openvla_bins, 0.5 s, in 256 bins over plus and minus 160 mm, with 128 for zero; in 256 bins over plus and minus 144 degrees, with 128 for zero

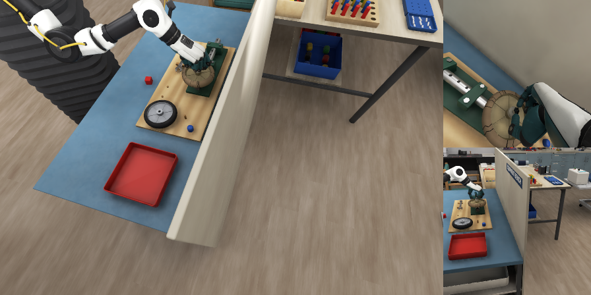R -90 -289 748, 2 44 90, 98 17 -11, 7, tips 18 32 106, 18 63 108, 7 44 68, -10 41 61, -22 40 54. Base. Camera 647, -2 -45 -89

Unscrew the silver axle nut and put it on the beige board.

126 127 129 129 153 177 21 128 128 128 128 128 128 128 127 132 128 128 130 129 128 132 128 128 128
